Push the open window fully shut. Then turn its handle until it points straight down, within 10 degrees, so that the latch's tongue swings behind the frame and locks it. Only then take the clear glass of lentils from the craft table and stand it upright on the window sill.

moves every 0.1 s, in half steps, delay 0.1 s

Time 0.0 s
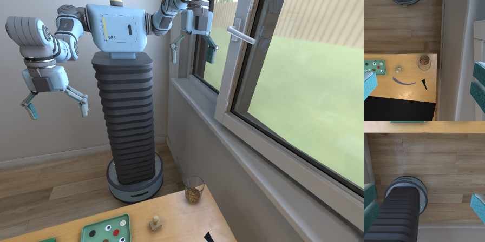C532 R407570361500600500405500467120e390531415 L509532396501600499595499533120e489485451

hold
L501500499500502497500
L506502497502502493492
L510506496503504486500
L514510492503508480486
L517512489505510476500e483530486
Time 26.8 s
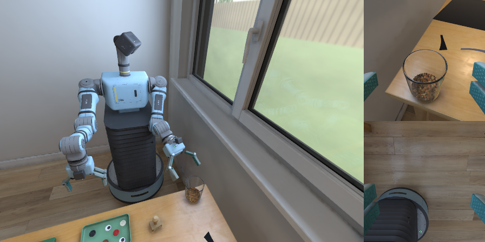C532 R407658361500600500405500467120e390618415 L515639368555548432422500437119e469642458

L516532485499500499495
L514532483
L514532483500502500497
L513532482
L513532482
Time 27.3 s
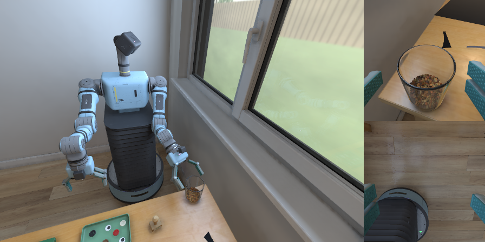C532 R407658361500600500405500467120e390619415 L519647363556548432422501437108e473641457

L514530483
L514530483499500501497
L510526485
L507518487
hold
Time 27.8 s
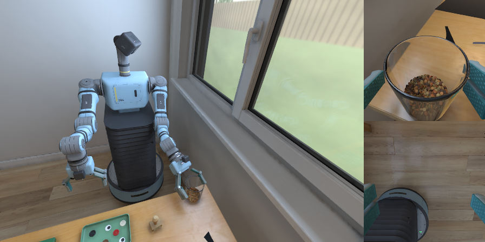C532 R407658361500600500405500467120e390619415 L523655358555548432422500437105e476638455

L501502499
hold
L501500501500500500477
hold
L500500500
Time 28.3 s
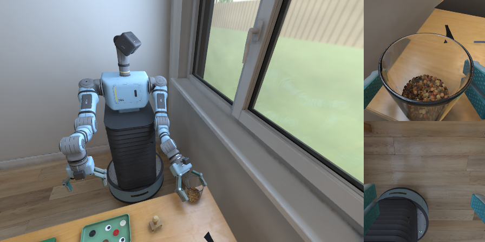C532 R407658361500600500405500467120e390618415 L524656357555548432422500437105e477637455

hold
hold
L500500500500500500486
hold
hold
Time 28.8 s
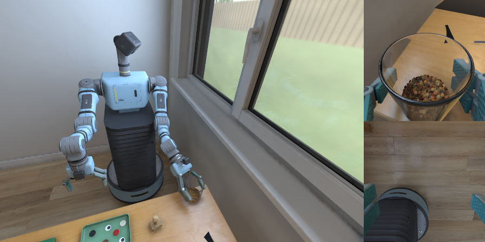C532 R407658361500600500405500467120e390618415 L524656357555548432422500437075e477637455

hold
L500500500500502500492
hold
hold
L500500500
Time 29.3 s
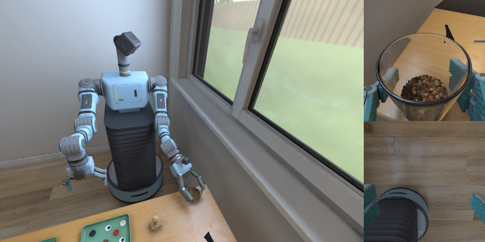C532 R407658361500600500405500467120e390618415 L524656357555548432422500438075e477637455

hold
hold
L500492500
L500484500500498500500
L500474500
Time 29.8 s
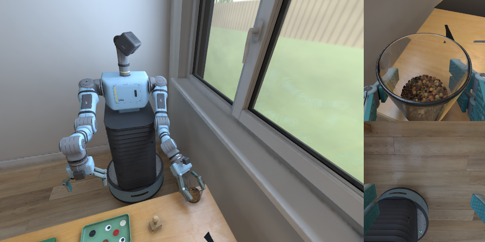C532 R407658361500600500405500467120e390619415 L524656357555548432422500438075e477637455

L500468503499498499500
L500460506499496499500
L500454506
L501446507500496500500
L501440510499494501500
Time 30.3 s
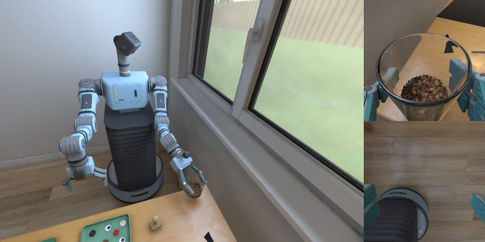C532 R407658361500600500405500467120e390618415 L524646358557548433423501436075e477635454

L503438509500492500500
L505438509500492500500
L507438513500492500500
L508438514499490499500
L510440516499490499500
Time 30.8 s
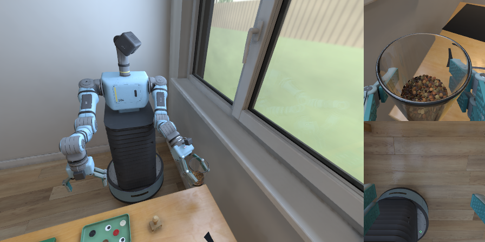C532 R407658361500600500405500467120e390618415 L525631361561548437428500431075e477630451

L512438519500490500500
L517440520500488500500
L519440523500488500500
L519442526500486500500
L521446527499486499500
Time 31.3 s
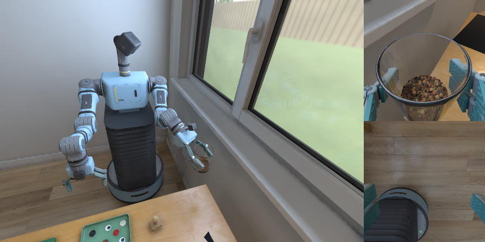C532 R407658361500600500405500467120e390618415 L529616366566548443435500424075e478623448

L522446529499484499500
L525448529500484500500
L529454530501484499500
L532456530500482500500
L535458533500482500500
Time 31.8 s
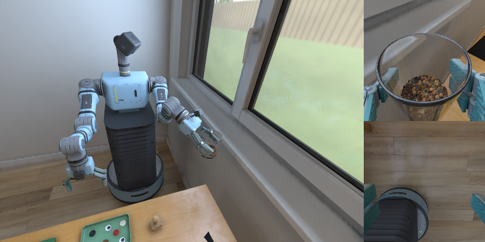C532 R407658361500600500405500467120e390618415 L536603374574548452446500416075e481615446

L535458536500480500500
L536464537500480500500
L539468540500480500500
L542474543500478500500
L542480540499478499500
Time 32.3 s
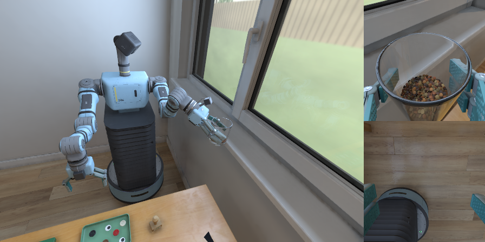C532 R407658361500600500405500467120e390619415 L546594383581548466462500408075e485607446

L542486540500476497500
L543490542501476499500
L546496542500476500500
L547500541500476500500
L547506538500478500500
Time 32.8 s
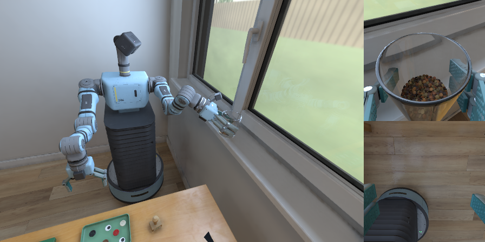C532 R407658361500600500405500467120e390619415 L558592394587548485483500401075e491602447

L545514535500478500500
L539516529500480500500
L532516525500484500500
L525516520500488500500
L521514516500490500500
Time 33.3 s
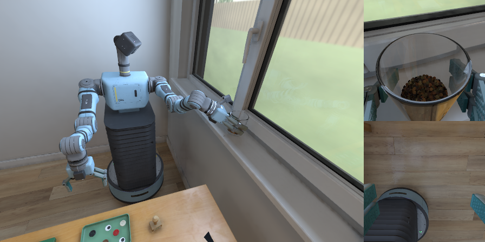C532 R407658361500600500405500467120e390619415 L569595402588548500500500400075e496599449

L514512512500492500500
L508506509500494500500
L504502504
hold
L499498501
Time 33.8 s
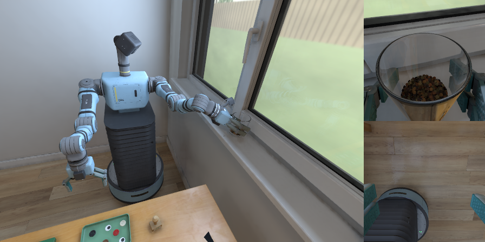C532 R407658361500600500405500467120e390619415 L573599404588548506507501400075e498597450

hold
hold
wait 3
L497496503
hold
hold
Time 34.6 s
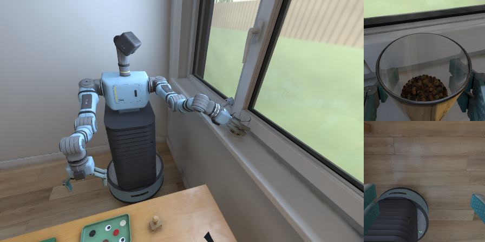C532 R407658361500600500405500467120e390619415 L573598405588548506506501400075e498598450

hold
L500500500
L500504500
L499506501
L499508501
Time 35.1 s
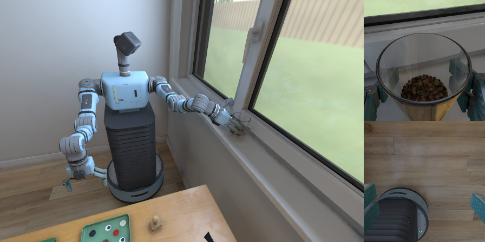C532 R407658361500600500405500467120e390619415 L573599405588548506506501400075e498598450

L499510501
L499510501
L500508503
L500504503
L500504503
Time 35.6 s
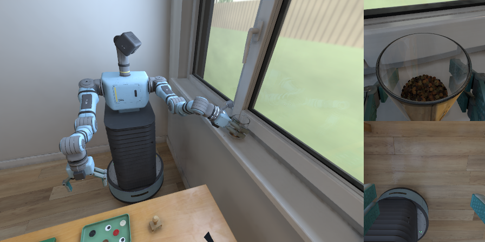C532 R407658361500600500405500467120e390619415 L573602405588548506506501400075e498601450

L499504501
L499504501
hold
L499500501
L497500500
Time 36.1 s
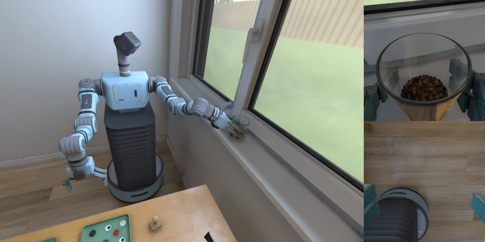C532 R407658361500600500405500467120e390619415 L573603405588548506506501400075e498603450

L497502500
L499502501
L500502500
L499498501
L500498500
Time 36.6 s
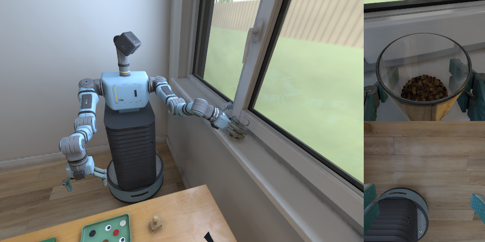C532 R407658361500600500405500467120e390618415 L573604405588548506507501400075e498603450

hold
hold
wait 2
L499498501500500500535
hold
hold
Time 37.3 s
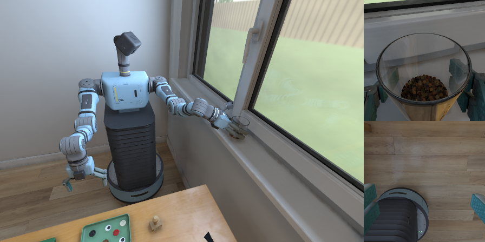C532 R407658361500600500405500467120e390619415 L573604405588548506506501400075e498603450

L500500500
hold
hold
hold
L492498500
L482494498
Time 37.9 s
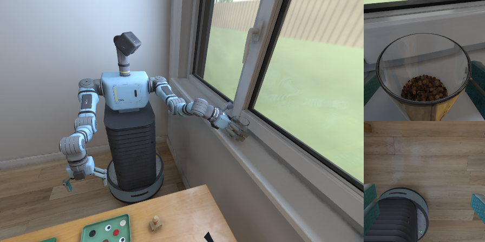C532 R407658361500600500405500467120e390619415 L573604405588548506507501400111e498603450

L468488498500500500503
L455484496
L448484495
L446482496500498500500
L448482498
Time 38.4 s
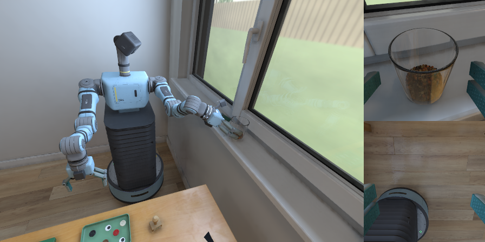C532 R407658361500600500405500467120e390618415 L563601404588548505506500400114e493605448

L446482499500498500504
L448484498
L448484498
L448484498
L448482498
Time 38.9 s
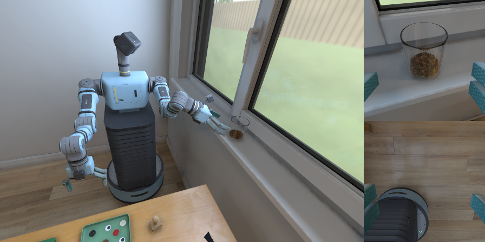C532 R407658361500600500405500467120e390618415 L550596403588548506506500400118e485606446

L453484498
L465488498
L477492500
hold
hold
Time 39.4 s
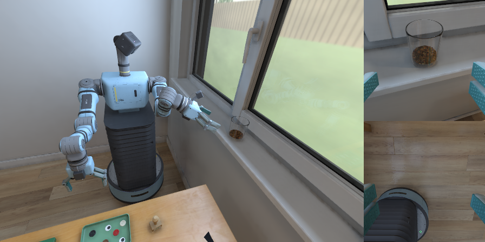C532 R407658361500600500405500467120e390618415 L539593402588548506507500400118e479604444

hold
hold
hold
L500502500
hold
hold
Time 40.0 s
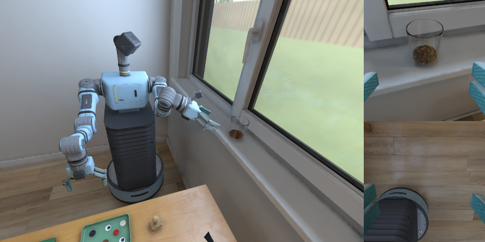C532 R407658361500600500405500467120e390619415 L539593402588548506507500400118e479604444

hold
hold
hold
hold
hold
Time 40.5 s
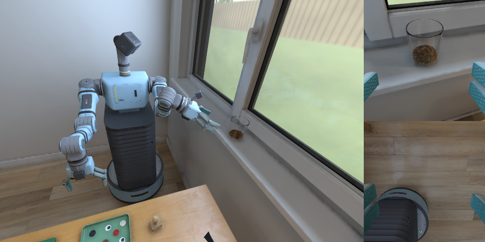C532 R407658361500600500405500467120e390619415 L539593402588548506507500400118e479604444

hold
hold
hold
hold
hold
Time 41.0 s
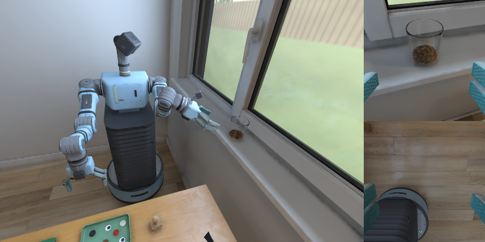C532 R407658361500600500405500467120e390619415 L539593402588548506507500400118e479604444

done
